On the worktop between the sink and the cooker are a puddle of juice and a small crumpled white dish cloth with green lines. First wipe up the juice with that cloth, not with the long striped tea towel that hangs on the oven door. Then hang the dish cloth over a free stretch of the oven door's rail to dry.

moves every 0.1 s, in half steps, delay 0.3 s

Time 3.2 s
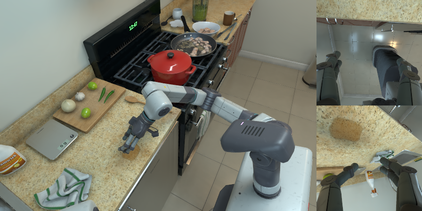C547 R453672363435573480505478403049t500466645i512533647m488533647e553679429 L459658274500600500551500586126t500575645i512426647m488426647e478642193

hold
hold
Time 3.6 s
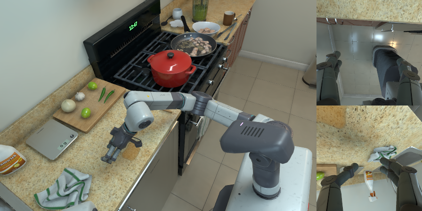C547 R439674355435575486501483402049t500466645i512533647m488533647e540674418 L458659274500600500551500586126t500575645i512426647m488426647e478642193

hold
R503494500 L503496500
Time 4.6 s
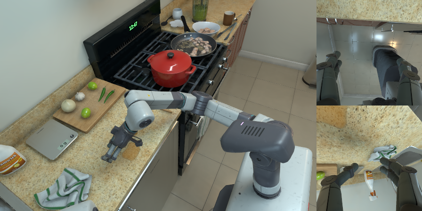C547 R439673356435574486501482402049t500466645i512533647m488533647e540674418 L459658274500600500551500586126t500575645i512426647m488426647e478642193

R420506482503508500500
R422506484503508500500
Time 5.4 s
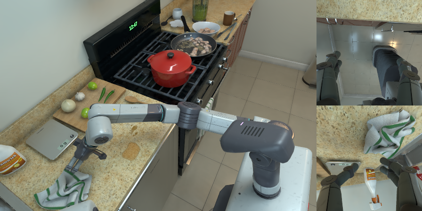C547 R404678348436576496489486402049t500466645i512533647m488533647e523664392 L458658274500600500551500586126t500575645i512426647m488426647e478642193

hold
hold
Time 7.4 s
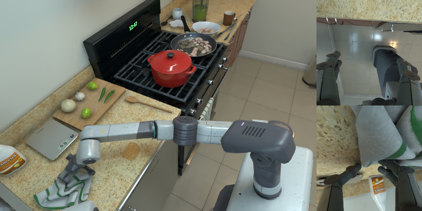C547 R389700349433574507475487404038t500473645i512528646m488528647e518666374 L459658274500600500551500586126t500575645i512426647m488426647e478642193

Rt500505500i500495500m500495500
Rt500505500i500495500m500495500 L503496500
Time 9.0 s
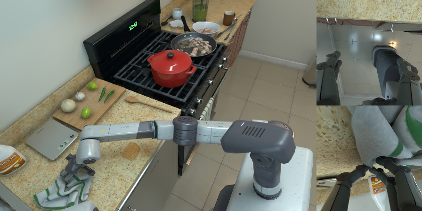C547 R389699349433574506476485404003t500494646i512523647m488506648e518666374 L459658274500600500551500586126t500575645i512426647m488426647e478642193

Rm500495498
hold
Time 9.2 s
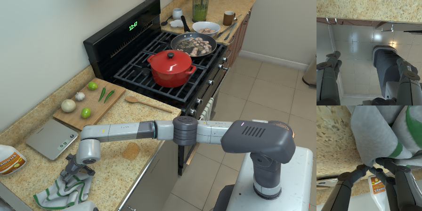C547 R389699349433574506476485404003t500494647i512523647m488506649e518666374 L459658274500600500551500586126t500575645i512426647m488426647e478642193

Rt500504498i500497499m500494498
Rt500513494i500490497m500488495
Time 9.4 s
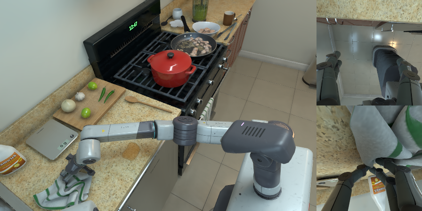C547 R389699348433574506476485404003t500494647i512523647m488506649e518666374 L459658274500600500551500586126t500575645i512426647m488426647e478642193

Rt500522488i500483494m500481490
Rt500527483i500477492m500476487
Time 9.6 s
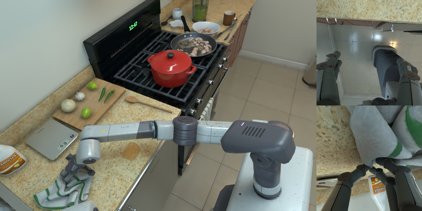C547 R389699348433574506476485404003t500494647i512523647m488506649e518666374 L459658274500600500551500586126t500575645i512426647m488426647e478642193

Ri500481493
hold
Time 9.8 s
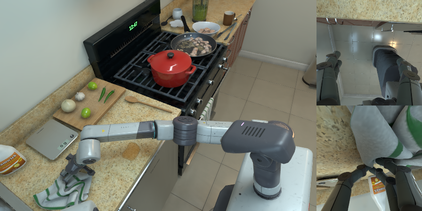C547 R389699349433574506476485404001t500496646i512522647m488506649e518666374 L459658274500600500551500586126t500575645i512426647m488426647e478642193

R511486506
R521456508500498500500
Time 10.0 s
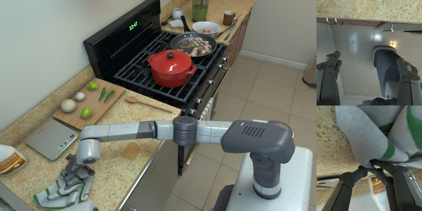C547 R389700349433574506475486404000t500499645i512511643m488506648e518666374 L459658274500600500551500586126t500575645i512426647m488426647e478642193

R528426507t500521487i500492498m500477488
R534416508t500516491i500497499m500481491
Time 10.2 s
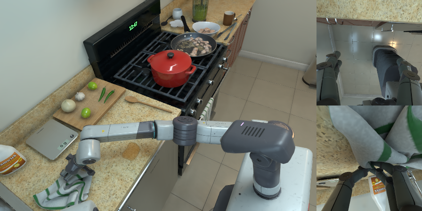C547 R389700349433574506475486404000t500499645i512511643m488506648e518666374 L459658274500600500551500586126t500575645i512426647m488426647e478642193

R539418508500498500500t500511495i500501501m500485494
R545418511t500512494
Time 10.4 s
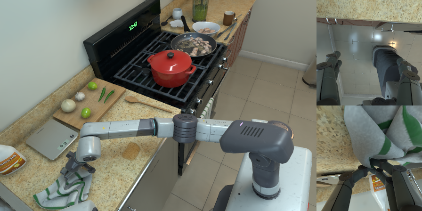C547 R391694350433574506476486404000t500499645i512510643m488506648e519666376 L458658274500600500551500586126t500575645i512426647m488426647e478642193

R550420517497498500500m500485493
R558418521497496500500i500499500
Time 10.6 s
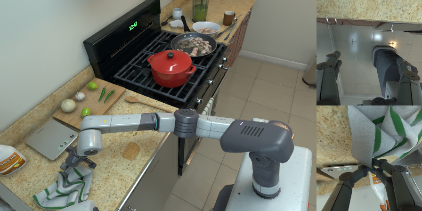C547 R395684351433574505477486404000t500498645i512510644m488506649e520662383 L459658274500600500551500586126t500575645i512426647m488426647e478642193

R562420522t500514492i500497499m500482492
R565416522500498500500t500513493i500498499m500483493
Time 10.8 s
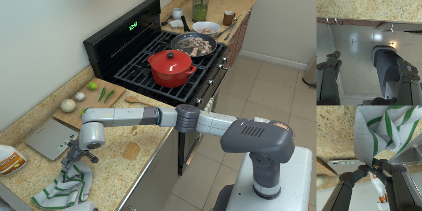C547 R400675352433574504477485404000t500499645i512511644m488506649e522660388 L459658274500600500551500586126t500575645i512426647m488426647e478642193

R568418523499498501500t500516491i500496498m500481491
R569418524497498500500t500518490i500494498m500480490
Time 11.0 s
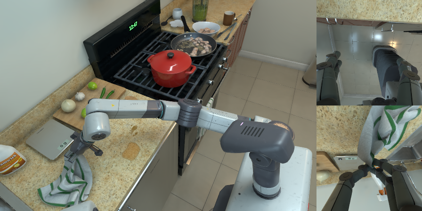C547 R405669354433574503479485404000t500499645i512511644m488506649e523659391 L459658274500600500551500586126t500575645i512426647m488426647e478642193

R567420524499498499500t500520488i500492497m500478489
R565418522499496499500t500522486i500491496m500476487e518478524
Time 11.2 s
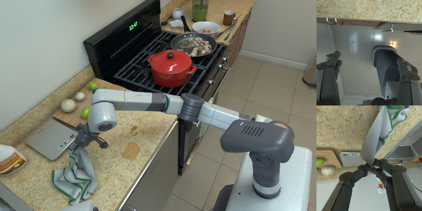C547 R412660356433574503479485403000t500498645i512511644m488506649e526656396 L459658274500600500551500586126t500575645i512426647m488426647e478642193

R567416524t500517490i500495498m500480490e519478521
R567420524499498501500t500513493i500499500m500483493
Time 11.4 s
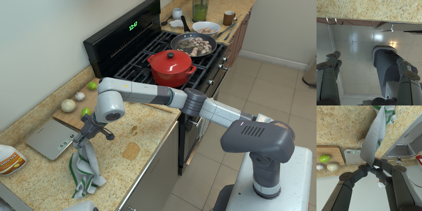C547 R421649360433574501480484403000t500499645i512511644m488506649e530652403 L459658274500600500551500586126t500575645i512426647m488426647e478642193

R567418524499498501500t500512494m500484493
R567420524
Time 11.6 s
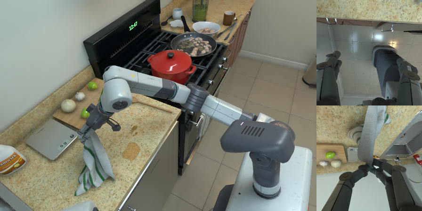C547 R426643361433574500481483403000t500499645i512510644m488506649e531651405 L459658274500600500551500586126t500575645i512426647m488426647e478642193

R565420522499498499500
R565418522499496499500
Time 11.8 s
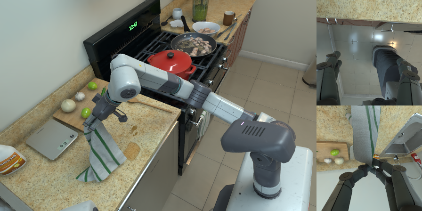C547 R433634364432573499482483403000t500498645i512511644m488506649e533648407 L459658274500600500551500586126t500575645i512426647m488426647e478642192

R567418524
R569416524499498501500
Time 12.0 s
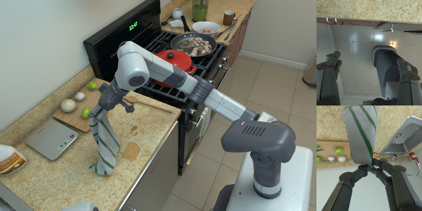C547 R442623367432574498483482403000t500498646i512511644m488506649e537642410 L459658274500600500551500586126t500575645i512426647m488426647e478642192

R554436519
R528468510
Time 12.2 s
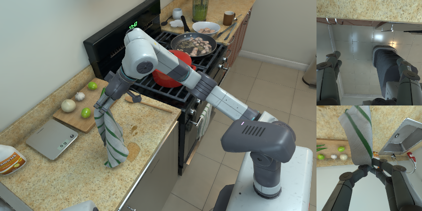C547 R447617369433574497484482403000t500498646i512511644m488506649e538641411 L459658274500600500551500586126t500575645i512426647m488426647e478642192

hold
hold
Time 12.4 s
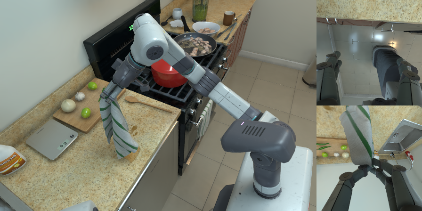C547 R455607371432573496485481403000t500498646i512511644m488506649e542635413 L459658274500600500551500586126t500575645i512426647m488426647e478642192

hold
hold
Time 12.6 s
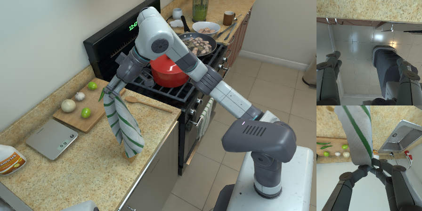C547 R455606372432573496485481403000t500498646i512511644m488506649e543634413 L459658274500600500551500586126t500575645i512426647m488426647e478642192

R506496500
hold
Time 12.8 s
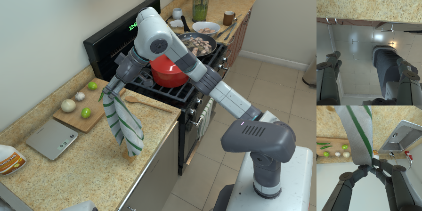C547 R455607372432574496485481403000t500498646i512511644m488506649e542634413 L458658274500600500551500586126t500575645i512426647m488426647e478642192

hold
hold
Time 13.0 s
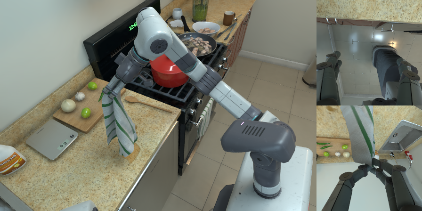C547 R455607372432573497485481403000t500498646i512511644m488506649e542634413 L459658274500600500551500586126t500575645i512426647m488426647e478642192

R503506500
R504542502499498496500
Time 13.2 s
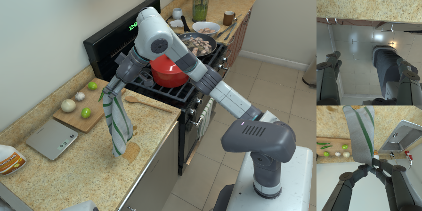C547 R455606372432573497485481403000t500498646i512511644m488506649e543634413 L459658274500600500551500586126t500575645i512426647m488426647e478642192

R504582504499498490500e503548527
R502604506498498489500e509552535
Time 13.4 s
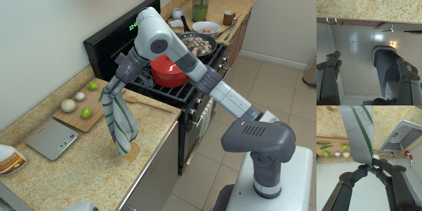C547 R455607372432573497485481403000t500498646i512511644m488506649e542634413 L459658274500600500551500586126t500575645i512426647m488426647e478642192

R503606503497498487500
R504608502498496486500
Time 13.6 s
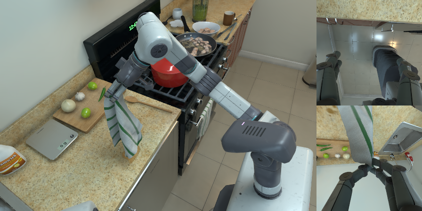C547 R455613372434575496485481403000t500498646i512511644m488506649e542637414 L459658274500600500551500586126t500575645i512426647m488426647e478642192

R503604500498496486500
R504604502497498487500
